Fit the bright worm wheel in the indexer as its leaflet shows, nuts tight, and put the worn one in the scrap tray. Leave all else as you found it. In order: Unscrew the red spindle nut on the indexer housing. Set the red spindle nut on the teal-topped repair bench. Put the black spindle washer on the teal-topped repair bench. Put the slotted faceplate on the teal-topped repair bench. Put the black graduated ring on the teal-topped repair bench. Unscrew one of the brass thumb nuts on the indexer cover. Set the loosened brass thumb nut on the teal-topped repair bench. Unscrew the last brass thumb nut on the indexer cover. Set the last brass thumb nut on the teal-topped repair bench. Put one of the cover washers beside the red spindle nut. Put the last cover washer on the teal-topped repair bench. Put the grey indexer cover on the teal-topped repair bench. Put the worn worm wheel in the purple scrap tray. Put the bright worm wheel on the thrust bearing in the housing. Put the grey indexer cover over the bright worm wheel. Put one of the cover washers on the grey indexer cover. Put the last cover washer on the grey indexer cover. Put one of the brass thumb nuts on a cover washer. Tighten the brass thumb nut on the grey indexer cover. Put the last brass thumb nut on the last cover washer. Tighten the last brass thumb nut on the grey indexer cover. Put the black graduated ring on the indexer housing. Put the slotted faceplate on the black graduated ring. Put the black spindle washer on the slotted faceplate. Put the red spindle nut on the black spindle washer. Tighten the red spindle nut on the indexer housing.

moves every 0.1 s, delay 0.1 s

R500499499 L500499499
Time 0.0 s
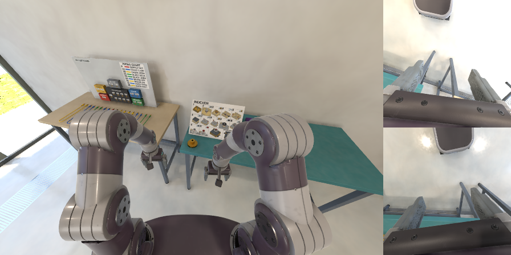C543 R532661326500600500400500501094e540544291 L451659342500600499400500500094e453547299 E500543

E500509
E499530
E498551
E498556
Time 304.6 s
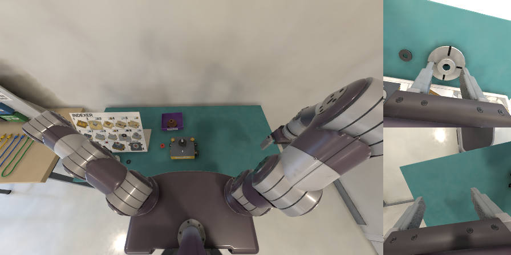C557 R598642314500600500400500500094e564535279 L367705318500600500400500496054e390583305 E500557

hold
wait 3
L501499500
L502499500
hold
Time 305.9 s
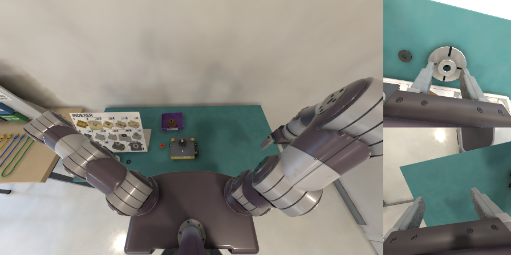C557 R598642314500600500400500500094e564535279 L368706318500600500400500496054e390584305 E500557

L502509499
L501509499
L500507499
L500504499
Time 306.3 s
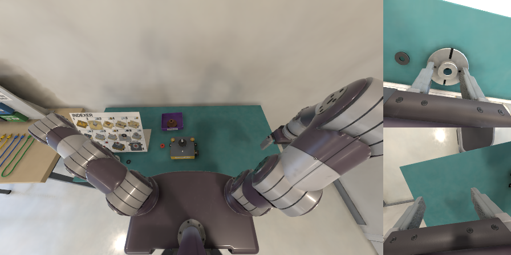C557 R598642314500600500400500500094e564535279 L368710318500600500400500496054e389587306 E500557

L501501499
hold
hold
L500499500500500500478
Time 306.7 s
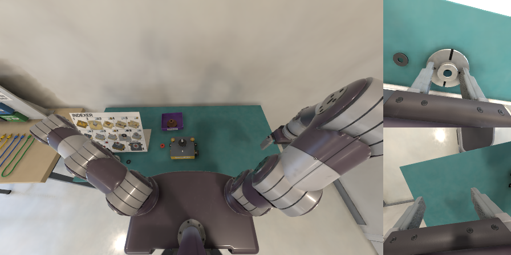C557 R598642314500600500400500500094e564535279 L368711318500600500400500496054e389588306 E500557

hold
hold
L501499499
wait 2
L501494499
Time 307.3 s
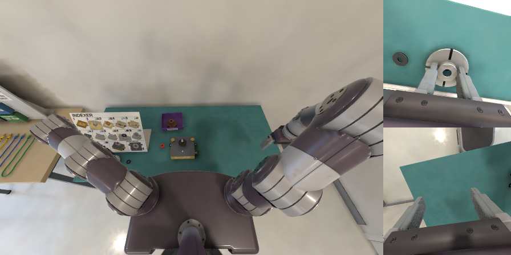C557 R598642314500600500400500500094e564535279 L368711318500600500400500496040e389588306 E500557

L502489499
L504480501
L509474501
L519468503
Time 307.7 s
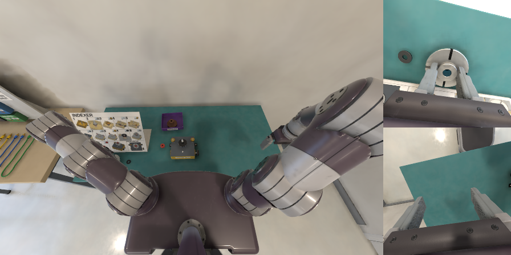C557 R598641314501600500400501500094e564535279 L370706318500600500400500496040e391585305 E500557

L529467506
L539470508
L546473510
L549475511
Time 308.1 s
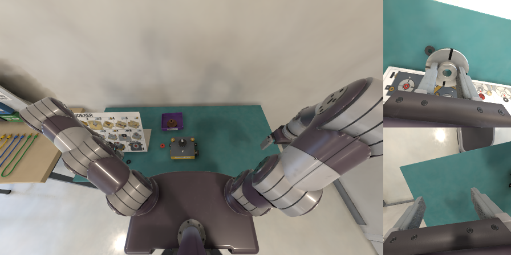C557 R598642314501600500400501500094e564535279 L383694322500600500400500496040e399572308 E500557

L551478510
L551481510
L552482510
L553483511
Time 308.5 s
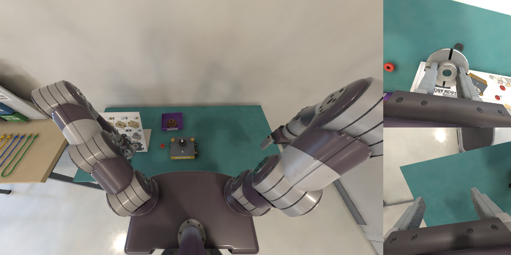C557 R598642314501600500400501500094e564535279 L404685327499600499400499496040e413561313 E500557

L553484511
L553486511
L553487511
L553488511
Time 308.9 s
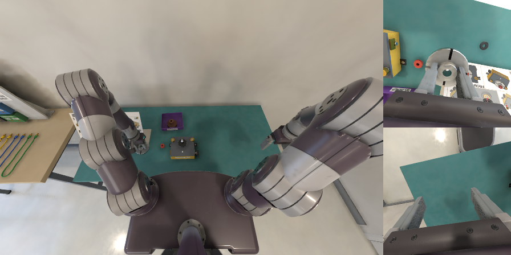C557 R598642314501600500400501500094e564535279 L426680332499600499400499496040e430555317 E500557

L553489511
L553490511
L554490511501500499500
L554491511
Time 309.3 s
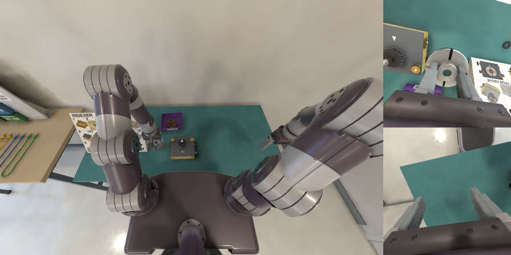C557 R598642314501600500400501500094e563535279 L445677337499600499400499496040e448552319 E500557

L553492512
L551494511
L549496510
L542498509
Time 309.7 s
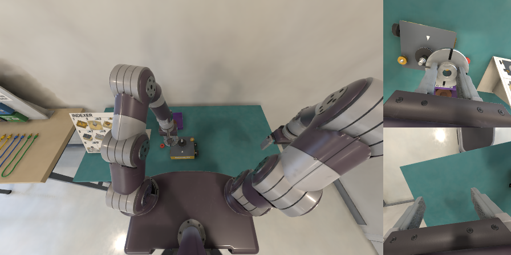C557 R598642314500600500400500500094e563535279 L467674342499600499400499496040e464552318 E500557

L533500507
L523502505
L514504503
L506504501
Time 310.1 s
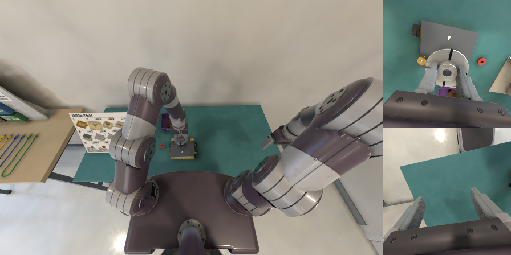C557 R598642314500600500400500500094e563535279 L483676346499600500400499496040e473555318 E500557

L501504500
L499501499
hold
hold
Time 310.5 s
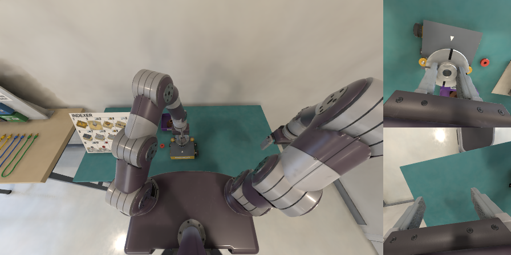C557 R598642314500600500400500500094e563535279 L484678346500600500400500496040e475557319 E500557

hold
hold
L498497499
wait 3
L499501498
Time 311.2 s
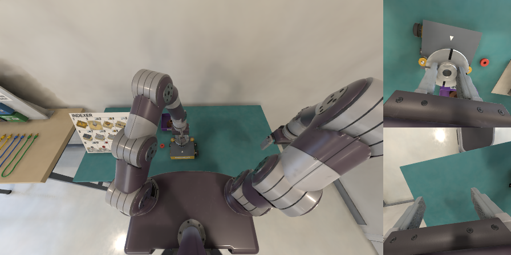C557 R598642314500600500400500500094e563535279 L483678346500600500400500496040e474557319 E500557

L498504498
L498506499
L499507499
L499507498
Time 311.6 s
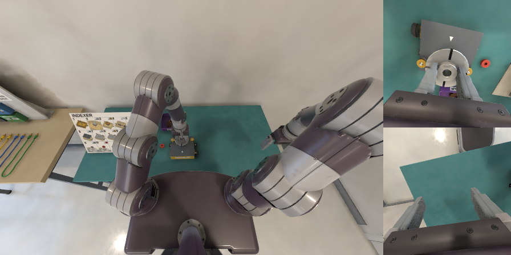C557 R598642314500600500400500500094e563535279 L483680346500600500400500496040e475558321 E500557

L499506499
L499505499
L499505499
L500506498
